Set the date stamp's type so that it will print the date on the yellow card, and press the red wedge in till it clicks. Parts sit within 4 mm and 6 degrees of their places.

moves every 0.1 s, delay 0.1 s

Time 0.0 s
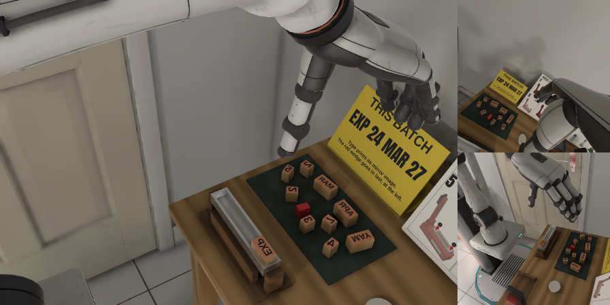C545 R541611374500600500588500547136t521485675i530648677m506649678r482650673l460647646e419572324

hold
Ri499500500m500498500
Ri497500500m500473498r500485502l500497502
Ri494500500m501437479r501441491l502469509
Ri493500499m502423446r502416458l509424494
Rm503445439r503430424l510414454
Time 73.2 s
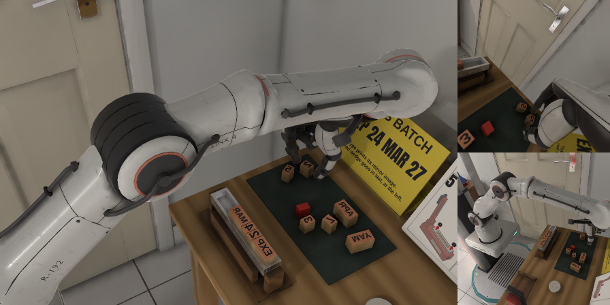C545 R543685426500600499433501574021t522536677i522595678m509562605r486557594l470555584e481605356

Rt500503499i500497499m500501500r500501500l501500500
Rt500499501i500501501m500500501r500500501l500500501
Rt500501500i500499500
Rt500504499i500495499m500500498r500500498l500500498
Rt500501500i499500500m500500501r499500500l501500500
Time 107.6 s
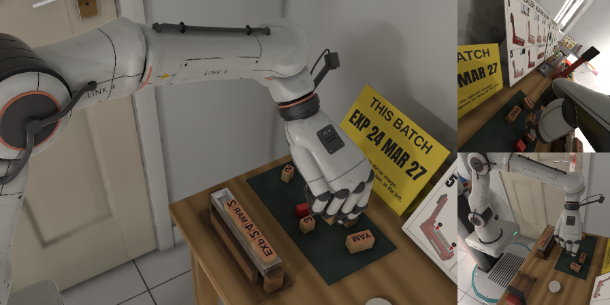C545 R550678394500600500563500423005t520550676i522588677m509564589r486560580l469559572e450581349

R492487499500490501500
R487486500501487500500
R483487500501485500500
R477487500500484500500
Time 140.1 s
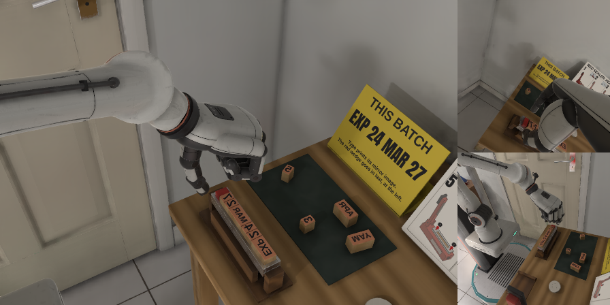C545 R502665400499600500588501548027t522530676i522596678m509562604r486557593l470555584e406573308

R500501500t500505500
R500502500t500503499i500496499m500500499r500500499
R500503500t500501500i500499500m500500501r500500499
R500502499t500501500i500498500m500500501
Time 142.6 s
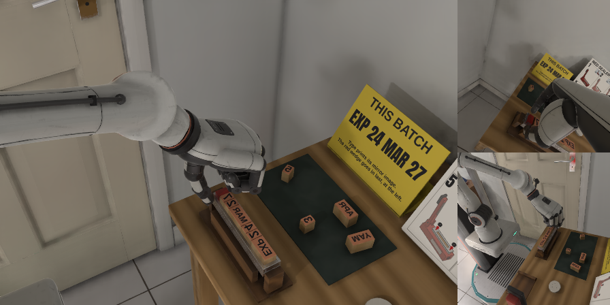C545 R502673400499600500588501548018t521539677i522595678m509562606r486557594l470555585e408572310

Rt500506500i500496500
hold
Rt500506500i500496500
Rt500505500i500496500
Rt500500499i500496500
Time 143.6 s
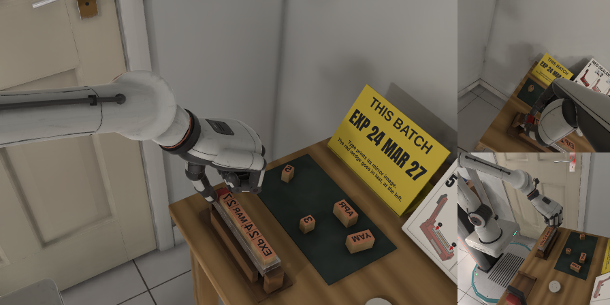C545 R502672400499600500588501548009t522544676i522587678m509562606r486557594l470555585e408572310

Rr500500496l501500496
Rm500500495r500500496l501501496
Rm500500495r500500496l501501496
Rr499501496
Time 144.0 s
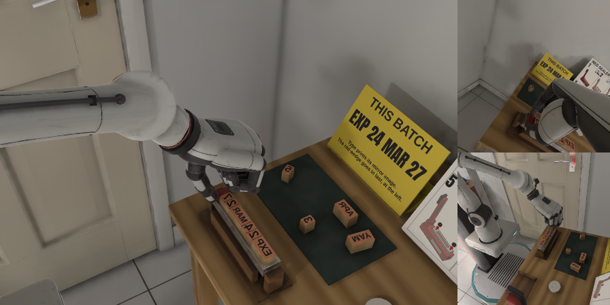C545 R502673400499600500588501548006t522546676i522586677m509561601r486557589l470556580e408572310

Rm500500496l500501497
hold
Rm500501498r500502498
R500499499
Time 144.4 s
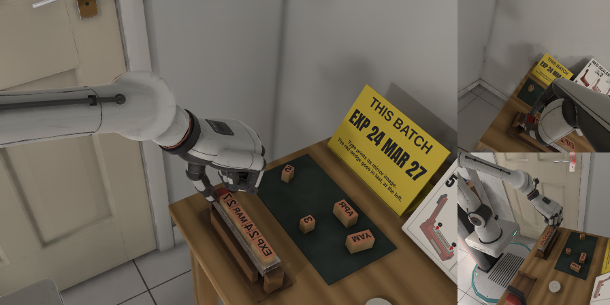C545 R502673400499600500588501548007t522546676i522586677m510562596r486558585l470557577e408572310

R500498499
hold
R500497500
hold
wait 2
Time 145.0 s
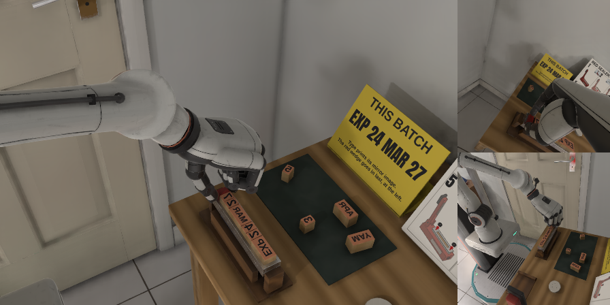C545 R502672400499600500588501548007t521546676i522586677m510563595r486559584l470557576e407572310

R501500500
R501501500t500503500i500498500
R500501500t500501500i500499500
Rt500499500i500501500
Ri500502500
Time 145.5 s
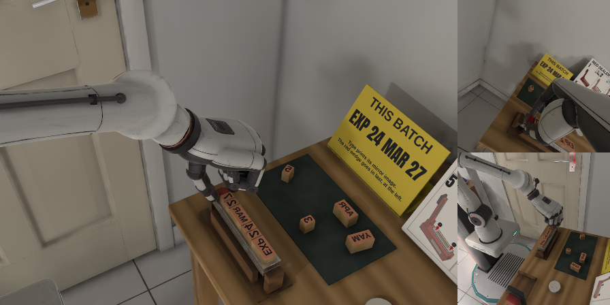C545 R502672401499600500588501548008t521545676i522586678m510563595r486559584l470557576e408572310

Rt500498500i500503500
Rt500498500i499503500
Rt500494500i499506500m500500502r500499502l500500501
Rt500493500i499508500m500498505r500498504l500498503
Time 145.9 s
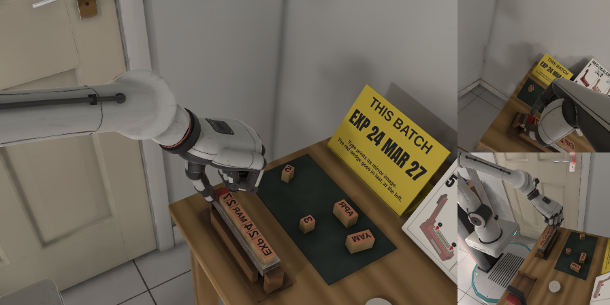C545 R502672401499600500588501548012t521543676i522589678m510563595r486559584l470557576e408572310

Rm499498506r500499507l501497504
Rt500497500m499498505r500499506l501498504
Rm499500503r500500503
Ri500501500m500500503r500500503l501500502
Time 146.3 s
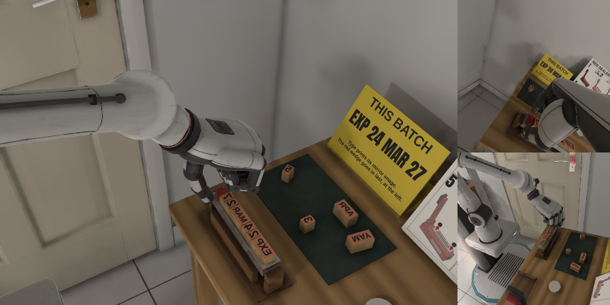C545 R502672401499600500588501548021t521536676i521596678m509560601r486557591l470555581e408572310

Rm500501503l500500502
Rl500500502
Rm500501502l500501502
Rt500497500i500502500
R500497499m500501501
R500494499t501496500i500503500
R500490500t501496500i500504500
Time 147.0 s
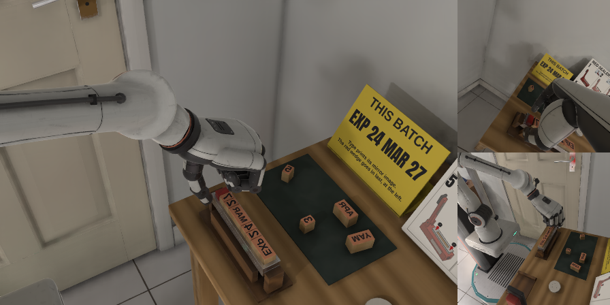C545 R502672401499600500588501548025t521534676i522599678m509561605r486557593l470555584e408572310

R500488500t500497500
R500486499t500495500i500505500
R500486499t500497500i500503500
R501484499t500493500i500506500
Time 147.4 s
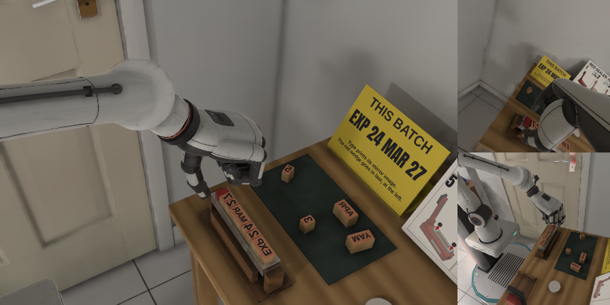C545 R502667401499600500588501548032t521530676i522604678m509562605r486557593l470555584e406573309

R501485500t500497500i500502500
R501484500t500493500i500507500
R501483500t500498500i500502500
R502481500t500493500i500507500
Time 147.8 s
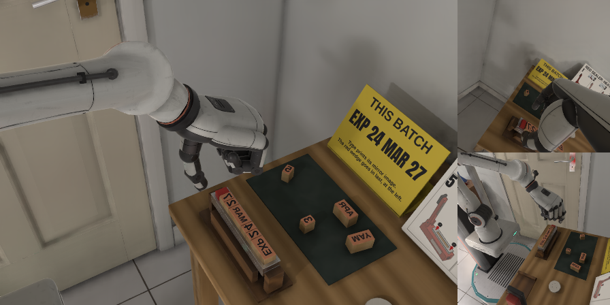C545 R502661401500600500588500548040t521524676i522609678m509562605r486557593l470555584e405573308

R504479501t500498500i500502500
R505478501t500493500i500507500
R506477501500501500500t500498500i500501500
R507478502t500493500i500506500
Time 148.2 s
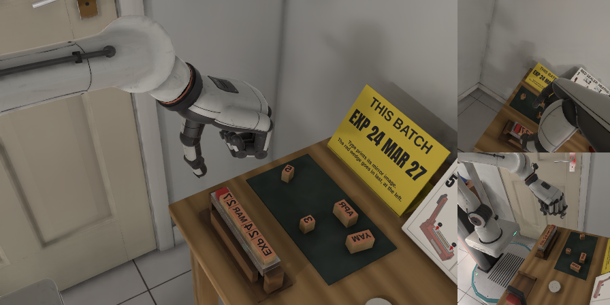C545 R504652401500600500588500548048t521519676i522615678m509562605r486557593l470555584e405573308

R507480502t500499500i500501500
R506481502t500494500i500506500
R505481503t500498500i500501500
R505481503t500493500i500507500
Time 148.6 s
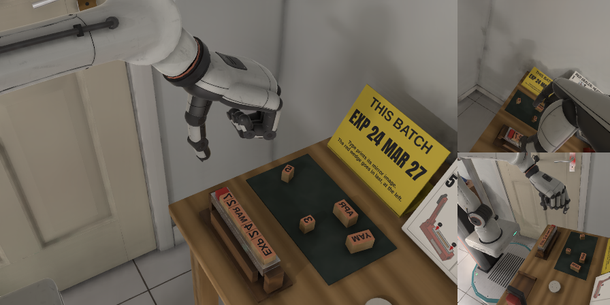C545 R507643402500600500588500547055t521514676i522619678m509562605r486557593l470555584e406573309

R506482502t500498500i500502500
R506483501t500494500i500507500
R505484501t500498500i500501500
R504485500t500493500i500507500
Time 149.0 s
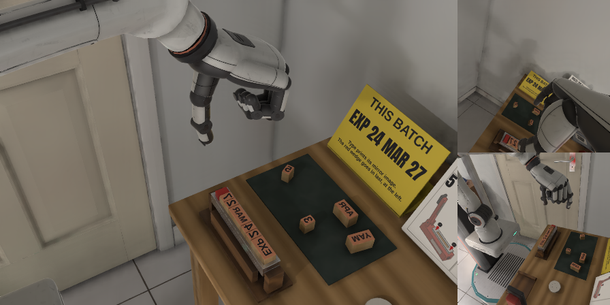C545 R509635403500600500588500547063t521509677i522625678m509562605r486557593l470555584e408572311

R504487499t500498500i500502500
R504489499t500493500i500507500
R504491500t500498500i500502500
R503492501t500493500i500507500
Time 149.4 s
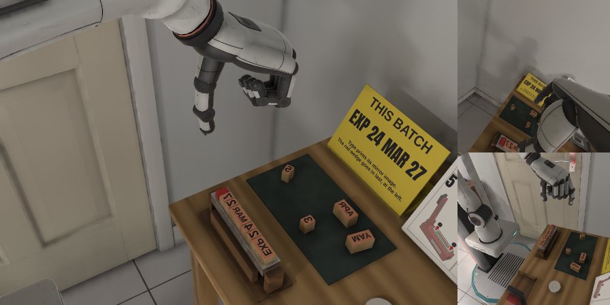C545 R511630403500600500588501547072t521503677i522630678m509562605r486557593l470555584e409572312

R502495500t500489500i500510500
Rt500485499i500510500
Rt500489498i500510498
hold
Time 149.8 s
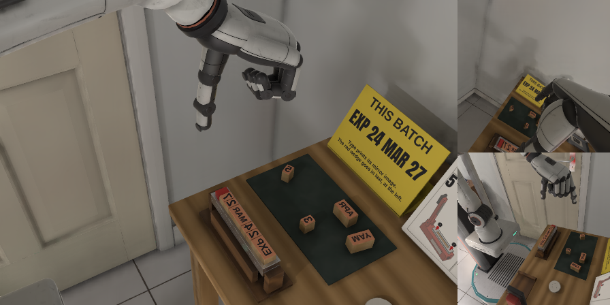C545 R512627404500600500588501547088t521493677i521641678m509562605r486557593l470555584e410572313

hold
hold
Rt500499500
hold
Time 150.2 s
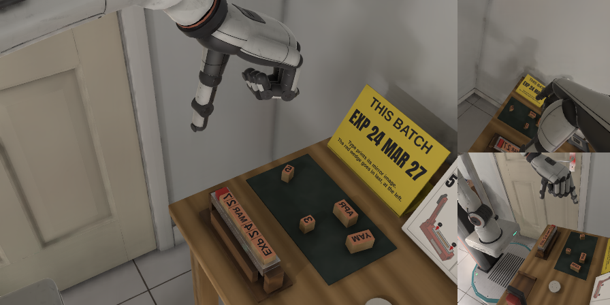C545 R512627404500600500588500547098t521485675i521647677m509562605r486557593l470555584e410572313

hold
hold
hold
hold
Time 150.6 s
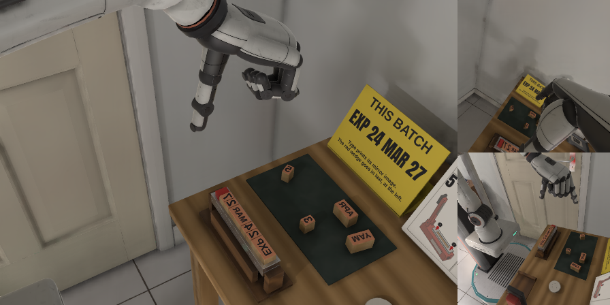C545 R512627404500600500588500547099t521484675i521647677m509562605r486557593l470555584e410572313

hold
hold
hold
hold
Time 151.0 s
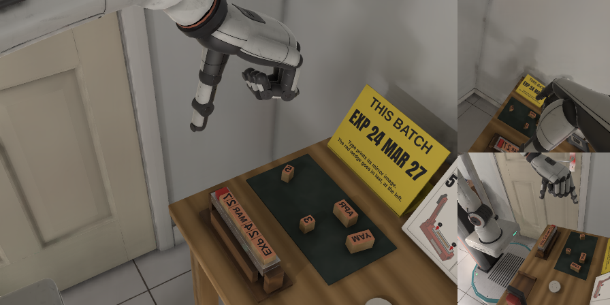C545 R512627404500600500588500547099t521484675i521647677m509562605r486557593l470555584e410572313

hold
hold
hold
hold
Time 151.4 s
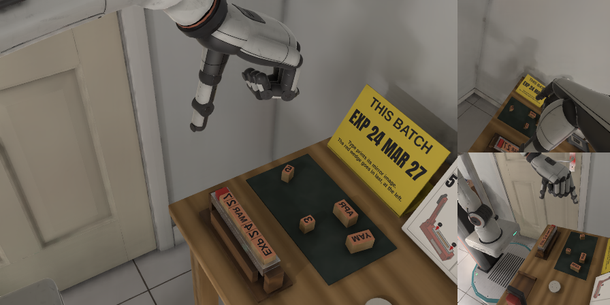C545 R512627404500600500588500547099t521484675i521647677m509562605r486557593l470555584e410572313

done
